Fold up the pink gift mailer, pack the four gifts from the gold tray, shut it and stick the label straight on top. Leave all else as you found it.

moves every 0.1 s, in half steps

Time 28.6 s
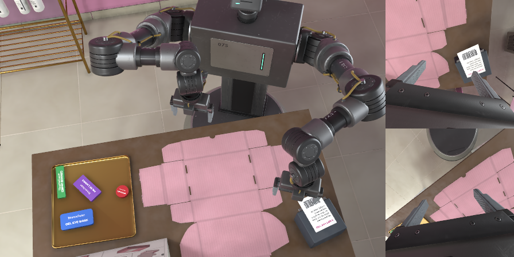C563 R486858445500600500597500476110e426787458 L564856372500600500597500476110e606785417

hold
R500498500 L500498500
R500492500e500492500 L500492500e500492500
R500484500e500484500 L500482500e500482500
R500474500e500474500 L500472502e500472500
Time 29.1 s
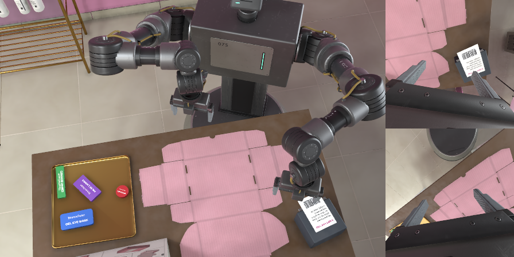C563 R486857445500600500597500476110e426785458 L564854372500600500597500476110e606783417

R500466502e500466500 L500466502e500466500
R500458502e500458500 L500458500e500460500
R500450500e500452502 L500450500e498454500
R500444500e501448504 L500444500e496450503
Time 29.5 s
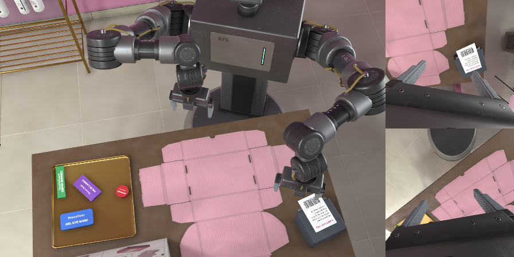C563 R486849445500600500597500476110e426777459 L564846372500600500597500476110e606775417

R500446500e501450504 L500446500e496450503
R500450502e500454502 L500452500e498452500
R500456500e500456500 L500456500e500456500
R500456500e500456500 L500456500e500456500
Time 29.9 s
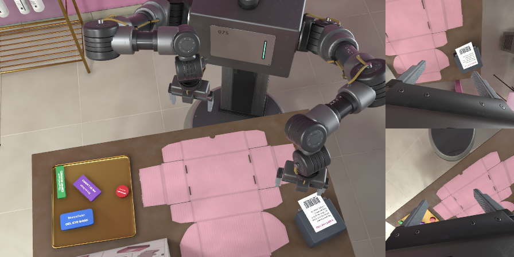C563 R486839446500600500597500476110e426768459 L564836372500600500597500476110e606766418

R500458500e500458500 L500458500e500458500
R500458500e500458500 L500460500e500458500
R500460500e500460498 L500460500e502460498
R500456500e500456500 L500456500e500456500
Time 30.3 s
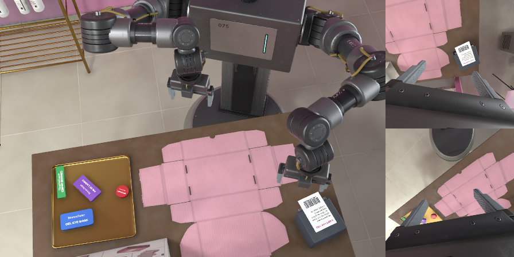C563 R486830445500600500597500476110e426759459 L564828372500600500597500476110e606757418

R500456500e500456500 L500456500e500456500
R500456500e500456500 L500456500e500456500
R500458502e500458498 L500456502e502458498
R500454502e500454500 L500454502e500454500
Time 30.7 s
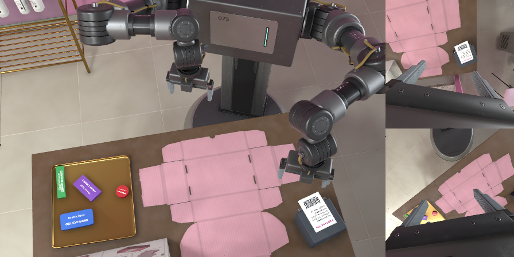C563 R486822445500600500597500476110e426751459 L564819372500600500597500476110e606749417

R500454500e500454500 L500454500e500454500
R500456500e500454500 L500456500e500454500
R500456500e500456500 L500454500e500456500
R500456500e500456500 L500456500e500456500
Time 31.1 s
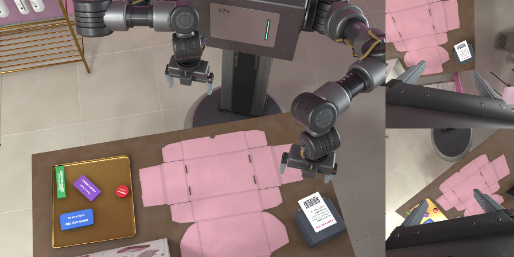C563 R486813445500600500597500476110e426742459 L564810372500600500597500476110e606740418

R500456500e500458500 L498456500e500456500
R500456500e500456500 L498456500e500456500
R500454500e500454500 L500454500e500456500
R500452500e500454500 L500452500e500454500
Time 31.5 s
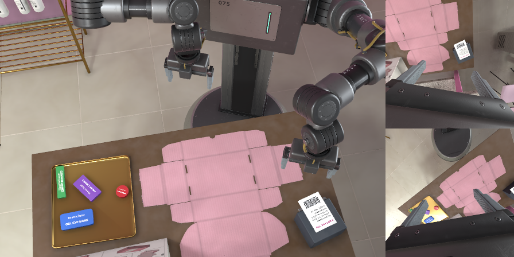C563 R486804445500600500597500476110e426733459 L564801372500600500597500476110e606731418

R500454502e500454500 L500454502e500454500
R500458502e500456500 L500458502e500456500
R500456500e500456500 L500456500e500456500
R500456500e500456500 L500456500e500456500
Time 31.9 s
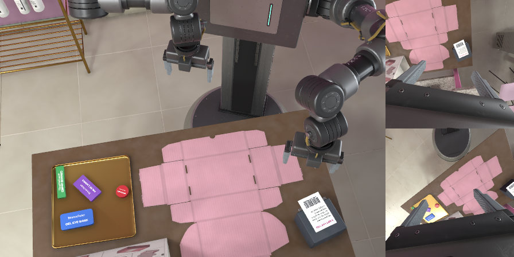C563 R486795446500600500597500476110e426724459 L564793372500600500597500476110e606722418

R500456500e500458500 L500456500e500456500
R500458500e500458500 L500458500e502458500
R500456500e500456500 L500456500e500456500
R500458500e500456498 L500458500e502456498
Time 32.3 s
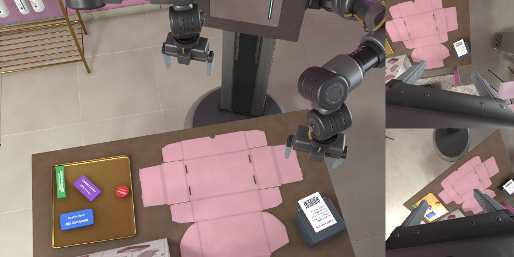C563 R486787445500600500597500476110e426716459 L564784372500600500597500476110e606714418

R500464500e499460494 L500464500e504458497
R500474502e499470494 L500474500e504468497
R500482500e500480498 L500482500e502480498
hold
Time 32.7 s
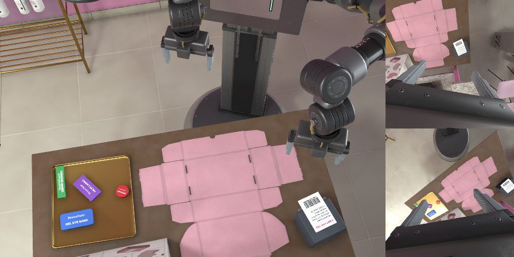C563 R486781446500600500597500476110e426709458 L564779372500600500597500476110e606707417

hold
hold
hold
L498502500500502500500
L494512501500508500500
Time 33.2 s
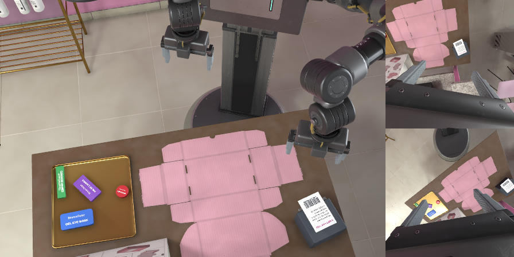C563 R486781445500600500597500476110e426709458 L564778372500600500597500476110e606707417

L487528498500516502500
L481542497500524502500
L475556496501530504500
L467568500501536504500
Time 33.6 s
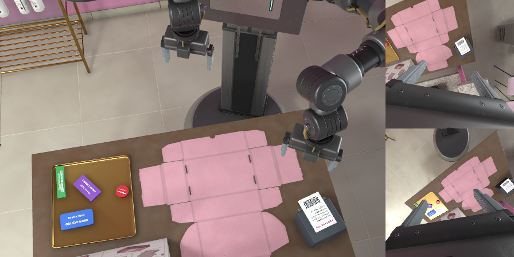C563 R486781445500600500597500476110e426709458 L561786372499600500592501462110e606711414

L460580505501542506500
L453592508502548510500e497562468
L446604515500554514500e498574466
L439612523501560516500e498580468
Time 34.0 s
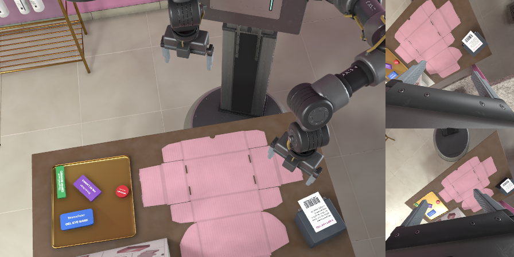C563 R486781445500600500597500476110e426709458 L552804373494600503575507435110e604723408

R500500500 L431618534499562520500e497586470
L423622548498564525500e497594472
L415624561497566529500e502604475
L412620576496566533500e505608481
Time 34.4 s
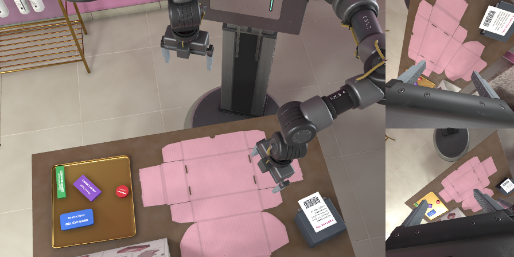C563 R486781445500600500597500476110e426709458 L537828382481598508539515409110e603741403

L408614589495564539500e504614487
L404608602493560544500e505624493
L402594612490556548500e506630501
L403580620487550553500e514634512
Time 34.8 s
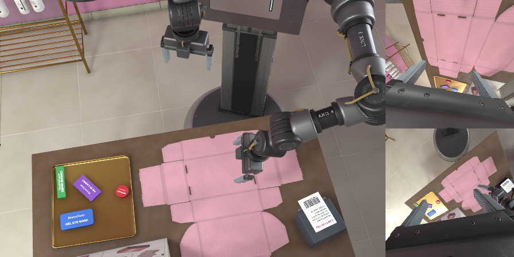C563 R486781445500600500597500476110e426709458 L518849401459590516494515401110e603764401

L406562626485544555500e516636522
L412546627483536556500e518636531
L418530626483526556500e520636543
L429514618481516554500e521632553
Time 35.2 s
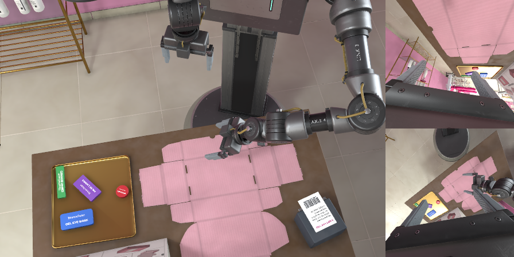C563 R486781445500600500597500476110e426709458 L500859425434572521466496406110e605790407

L438500608481508552500e525630565
L449488594480500546500e527624572
L463480578479492542500e528618582
L476476561478484536500e532610590
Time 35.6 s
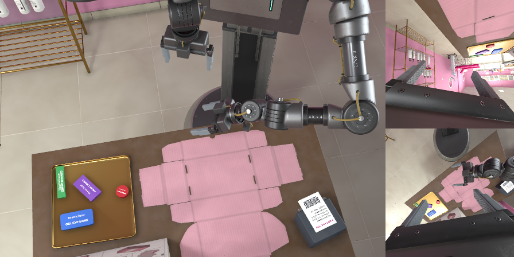C563 R486781445500600500597500476110e426709458 L489858444415551513469473409110e610814420

L491474540478476528500e535600595
L506476523479472522500e538588601
L521480506480468514500e540578605
L537488492481464507500e541568607
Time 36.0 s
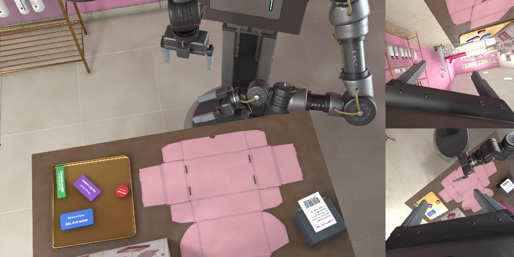C563 R486781445500600500597500476110e426709458 L490854449408538492490456411110e617831439

L552498483484462499500e541558607
L567512478486464490500e543548606
L578520480489466484500e540538605
L584530483492468479500
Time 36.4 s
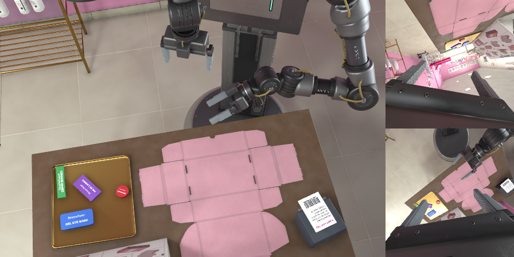C563 R486781445500600500597500476110e426709458 L502855446415541467508448415110e625841458

L588536491498472476500
L589540499501476473500
L588540507503480473500
L581540512506484475500
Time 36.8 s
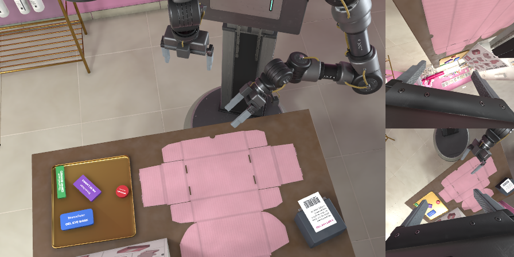C563 R486781445500600500597500476110e426709458 L519862446429554454512446417110e632844475

L576538517506488477500e523502563
L568534519506490479500e517500554
L558528518507492481500
L548524518507494484500
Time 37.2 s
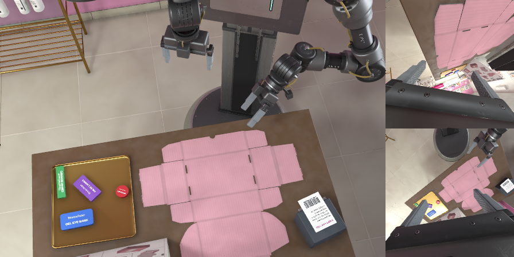C563 R486781445500600500597500476110e426709458 L533869449441566453510448415110e636844486

L537518514506496489500
L526512512505498491500
L513506506
hold
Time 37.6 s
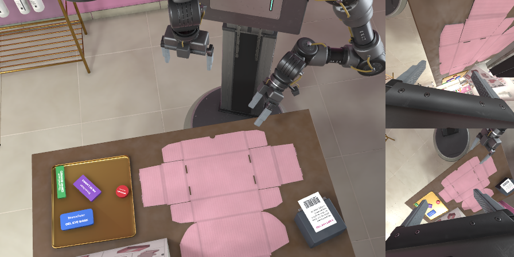C563 R486781445500600500597500476110e426709458 L539871452446571454508451413110e638843491

hold
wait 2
R500500500500502500500
R502502498500506500500
R505504495502512498500
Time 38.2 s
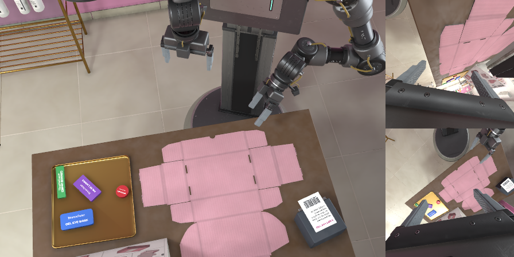C563 R486781445500600500597500474110e426709458 L539872452447571454508450414110e638843491

R507508493501518496500
R508510490501526496500
R510512488503532495500
R514516485503538493500
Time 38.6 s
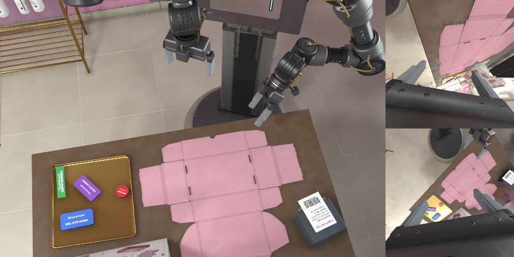C563 R488783443503600501591498459110e426711456 L539872452447571454508450414110e638843491

R515520483505544493500e498520488 L502500500
R517522479505550493500e498520488
R518524477507556493500e498524486
R518528475507562491500e497530484
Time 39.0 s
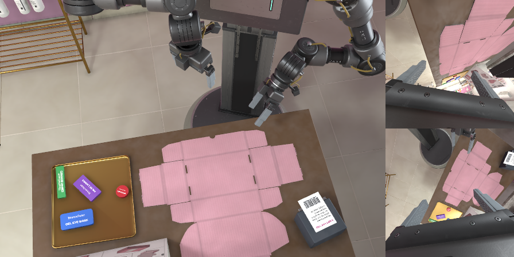C563 R491787440508600503572496431110e426716454 L539872452446571454508450414110e638843491

R520530472508568490500e497532484
R517534471511572492500e497534484
R519536470513578492500e499540482
R519538468513582494500e499540482
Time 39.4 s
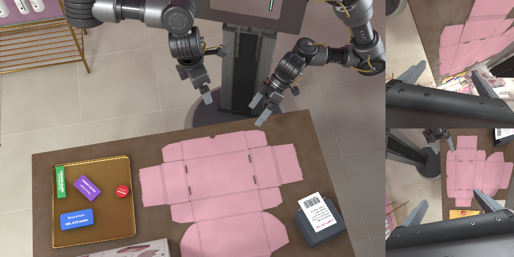C563 R495793434516599505531500405110e426723450 L539872452447571454508450414110e638843491

R520542466517584493500e499542482
R518546464519588493500e497542484
R516548463519590493500e497546484
R514552463519594495500e497548484
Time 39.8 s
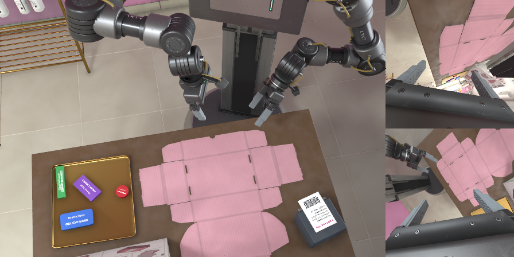C563 R498802427523597506472512405110e426731447 L539872452446571454508451414110e638843491

R514556465521596494500e500550486
R512558463524598496500e502552486
R510560464526598496500e500552488
R508560466526596496500e500548490
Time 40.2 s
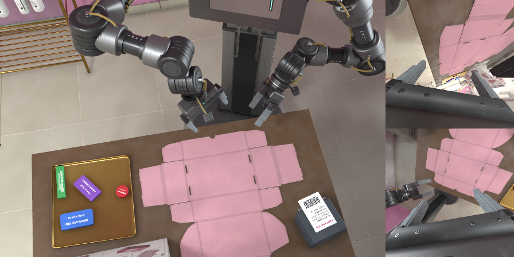C563 R501814420529596504421526445110e426741444 L539872452446571454508450414110e638843491

R507564468526596496500e501550492
R503566469528596497500e501552492
R501566469528594497500e505548493
R497566472526592498500e503548495 Le497500496
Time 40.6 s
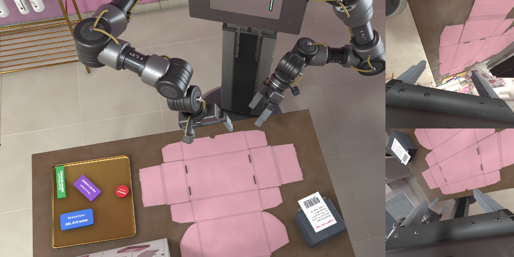C563 R502827413533594502406533510110e427751442 L539872452447571454508450414110e638843491

R498566474526590499500e501546494
R494564479526588499500e504546497
R493564481524586498500e500546498
R493562483522580498500e500544500
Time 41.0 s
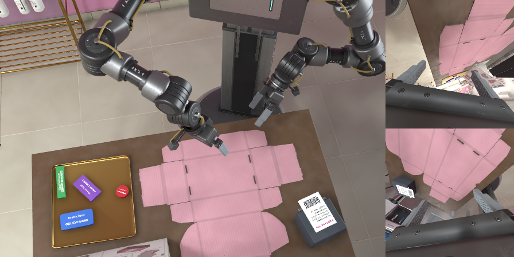C563 R501840409534594499430526567110e427760441 L539872452447571454508450414110e638843491

R491560485522576498500e502542502 Le498500502
R491556485520570499500e506538499
R490552490518566499500e502532502
R490552492516560501500e503534504
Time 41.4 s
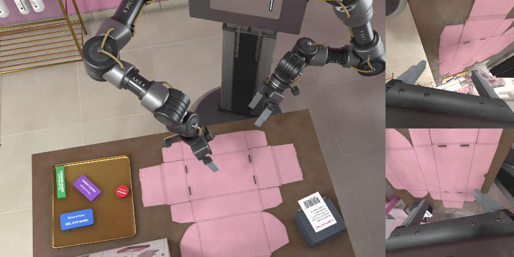C563 R499851406533594496471514595110e428768442 L539872452447571454508450414110e638843491

R491544493514556500500e504532501
R491540495514550500500e504528501
R491536497512542500500e501522504
R493530497510536500500e501518504
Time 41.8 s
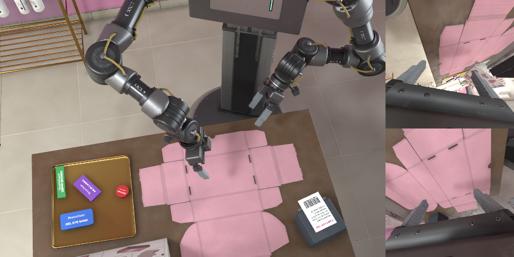C563 R497860405531595494506505600110e428774442 L539872452447571454508450414110e638843491

R495524497508530499500e502514502
R496520499506522499500
R496514501504514499500
R496508501502508502500
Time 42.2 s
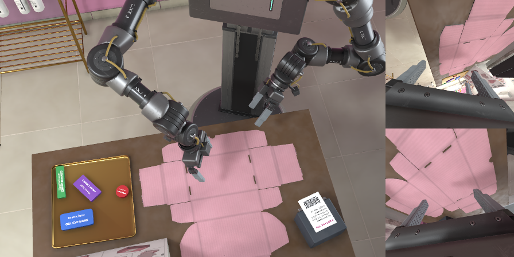C563 R497864404530595493522500598110e429776443 L539872452446571454508450414110e638843491

hold
R500500500
hold
hold
hold
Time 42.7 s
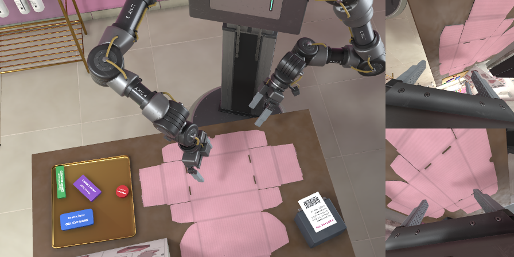C563 R496864404530595493524500597110e429776442 L539872452446571454508450414110e638843491

B500500502
B500500509
B500500519
B500500529
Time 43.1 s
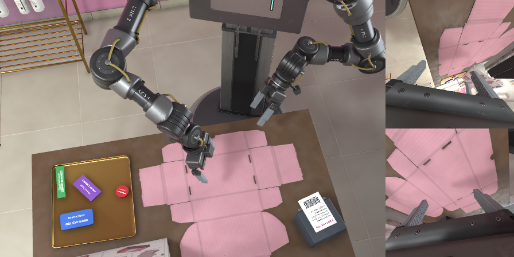C563 R500864403530595494520500598110e431776440 L541872452448571452511450414110e639843493

R504500499 B500500537
B500500546
B500500554
B500500561
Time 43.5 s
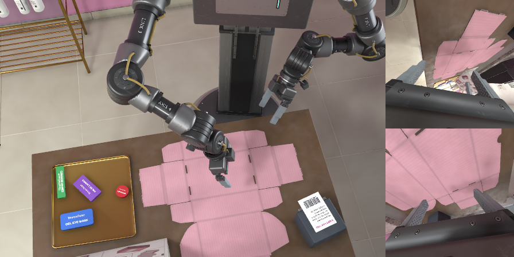C563 R518864399531595498507500600110e443776427 L552872453455571446523450416110e643843506

R502500500 B500500567
L502500502 B500500573
B500500578
B500500582
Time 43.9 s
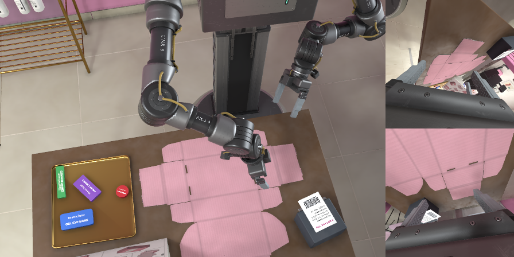C563 R546864398530595505485500599110e466776410 L567872459468571438540451423110e645843528

B500500584
B500500586
R500498502 L500500500500498500500 B500500586
B500500586
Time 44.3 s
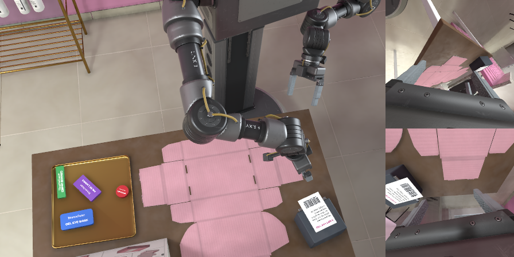C563 R578864405528595512462500592110e497776397 L584872468484571431558451435110e641843555

B500500585
R500500500 B500500581
B500500578
B500500572
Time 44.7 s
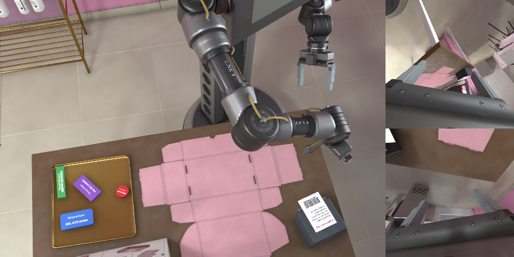C563 R605864418524595518441500581110e529776391 L596872481500571430572451451110e632843579

B500500567
B500500560
R498500498 B500500554
B500500545
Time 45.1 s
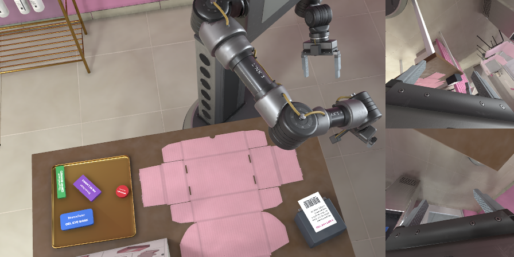C563 R622864431521595522429500570110e553776392 L603872492512571431579451463110e621843595

R498500498 B500500536
B500500527
B500500518
R498498498 L498500498500502500500 B500500509
